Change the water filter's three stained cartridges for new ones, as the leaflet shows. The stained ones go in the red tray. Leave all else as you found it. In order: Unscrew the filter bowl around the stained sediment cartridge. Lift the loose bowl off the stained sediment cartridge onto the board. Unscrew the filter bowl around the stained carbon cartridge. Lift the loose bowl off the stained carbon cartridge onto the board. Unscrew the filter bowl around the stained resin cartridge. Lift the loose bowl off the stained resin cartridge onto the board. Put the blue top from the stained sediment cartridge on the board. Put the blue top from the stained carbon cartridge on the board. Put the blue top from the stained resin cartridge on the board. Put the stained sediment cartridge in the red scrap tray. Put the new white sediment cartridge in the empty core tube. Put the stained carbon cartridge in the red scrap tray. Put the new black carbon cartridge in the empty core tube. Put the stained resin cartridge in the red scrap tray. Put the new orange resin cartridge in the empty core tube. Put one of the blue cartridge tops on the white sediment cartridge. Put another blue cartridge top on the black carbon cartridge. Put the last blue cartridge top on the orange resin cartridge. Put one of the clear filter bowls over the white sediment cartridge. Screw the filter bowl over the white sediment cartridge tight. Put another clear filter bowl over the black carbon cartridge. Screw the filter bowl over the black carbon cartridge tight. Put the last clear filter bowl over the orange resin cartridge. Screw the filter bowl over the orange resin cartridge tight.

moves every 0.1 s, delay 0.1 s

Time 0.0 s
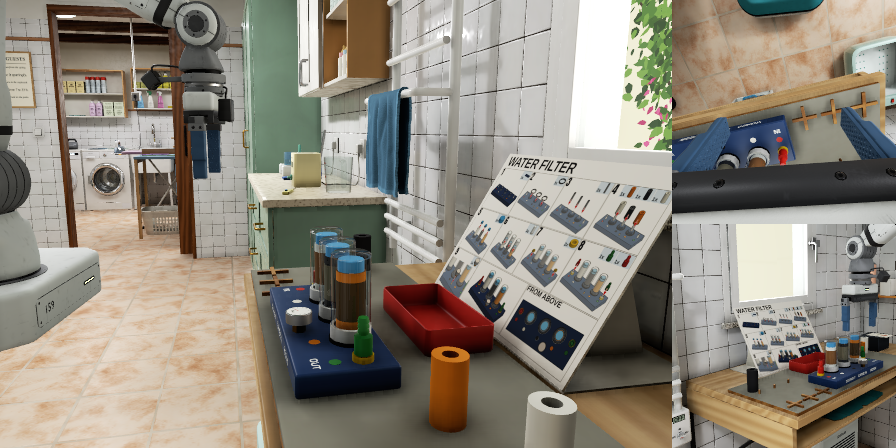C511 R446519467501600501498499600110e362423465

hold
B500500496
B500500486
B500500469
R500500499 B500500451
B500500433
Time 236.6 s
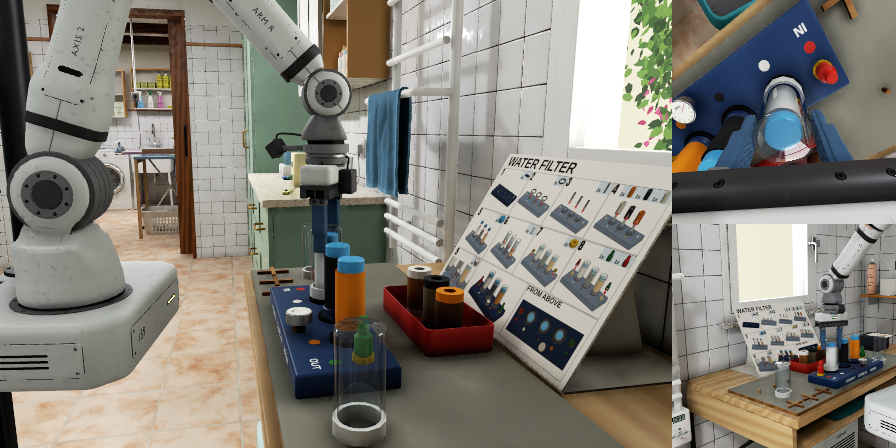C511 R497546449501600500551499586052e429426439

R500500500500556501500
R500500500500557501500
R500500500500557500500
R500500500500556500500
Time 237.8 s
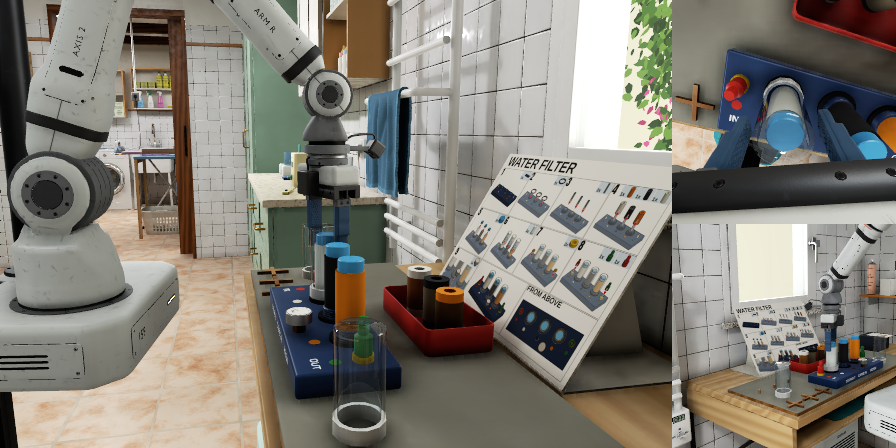C511 R498546448500600499552499414062e429426439

hold
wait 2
R499500500500477500500
R499500500500454500500
R500500500500444500500
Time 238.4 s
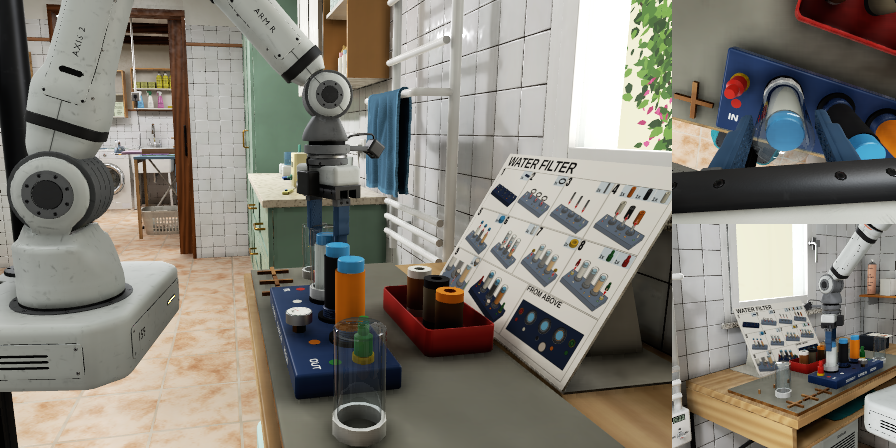C511 R498546448500600499569499428060e429426439

R500499500500443501500
R500499500500444501500
R499500500500444500500
R499500500501443500500
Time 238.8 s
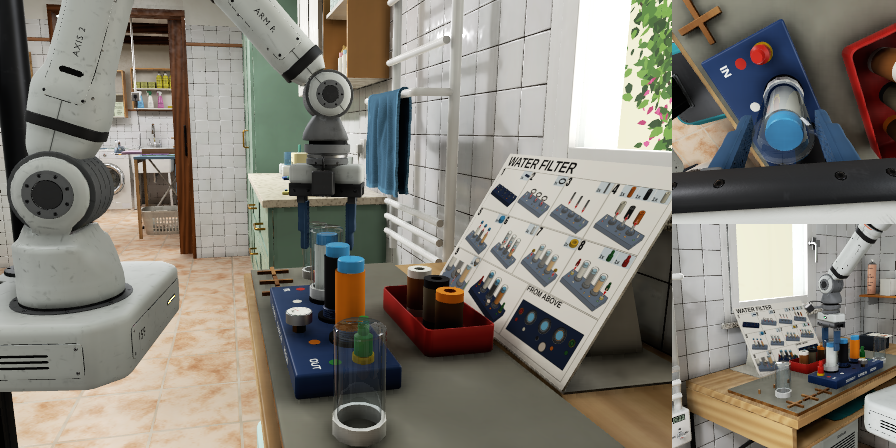C511 R498546449500600499600500492060e429426439

R500499500501443500500
R501500500500444500500
R500500500500444500500
R500500500500444500500
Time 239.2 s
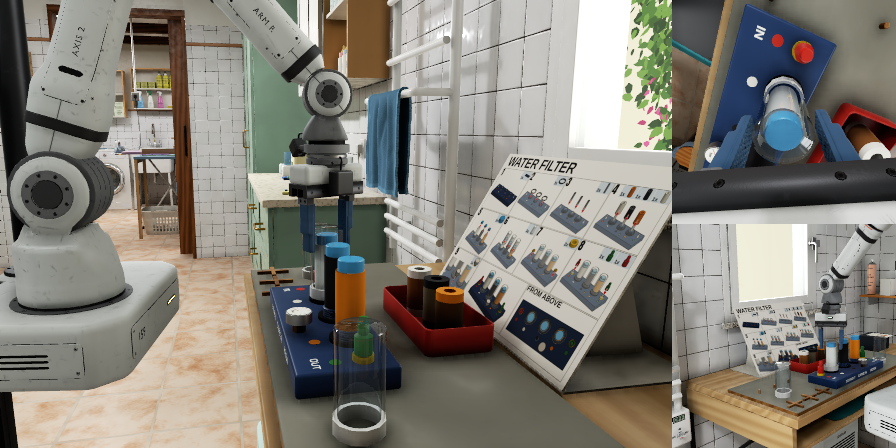C511 R497546449501600500565499576060e429426439

R500500499500444500500
R500500500500443500500
R500500500500443500500
R500500500500444500500
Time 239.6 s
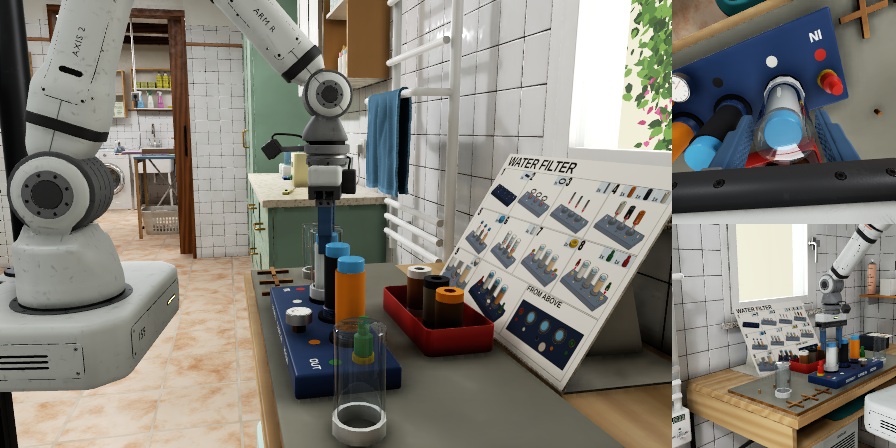C511 R496546449501600501487499599060e429426439

R500500500500444500500
R500500500500444500500
R499500500500443500500
R499500500500443500500
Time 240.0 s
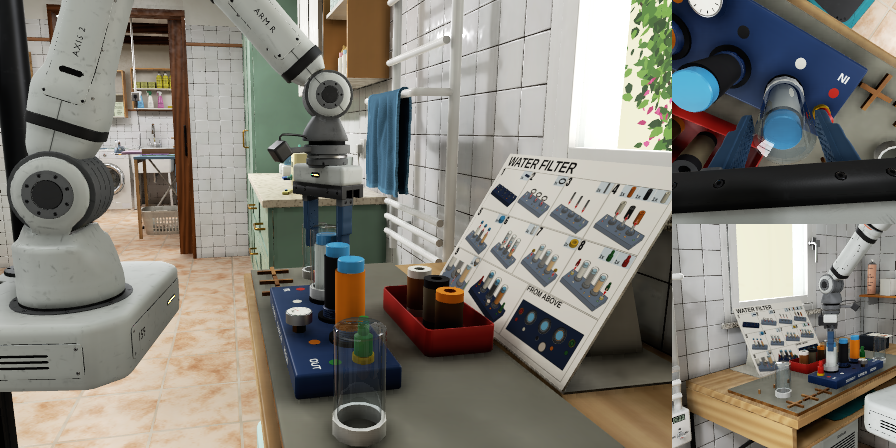C511 R496546448500600501425499566060e429426439

R500500500500444500500
R500500500500444500500
R500500500500444500500
R499500500500444500500
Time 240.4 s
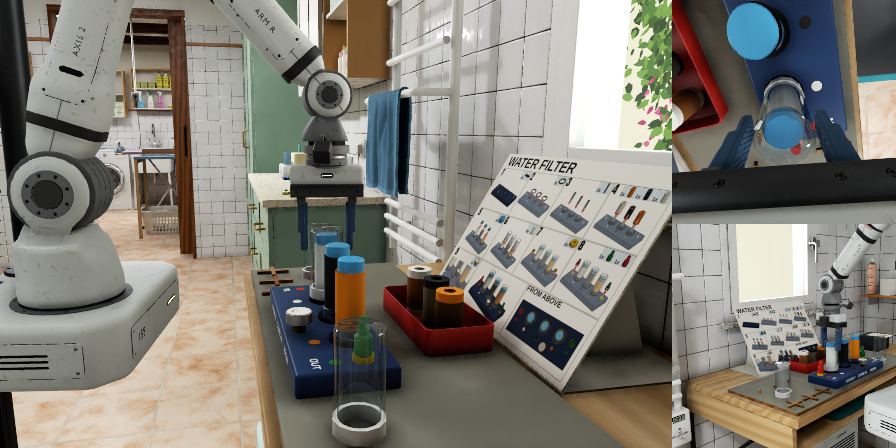C511 R496547447499600501401499488060e429426439

R499500500501443500500
R500499500501443500500
R500499500500448500500
R500500500500467500500
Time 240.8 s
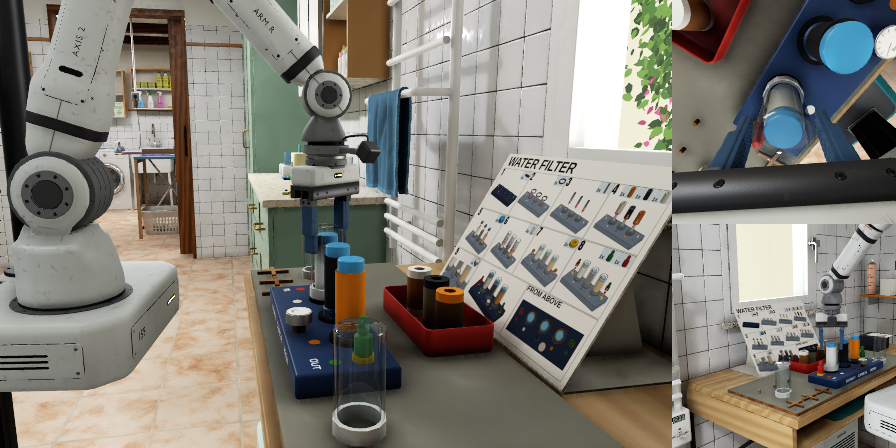C511 R497546447498600500450499413060e429426439

R500500500500487500500
hold
R500499500500500500482
R500500500
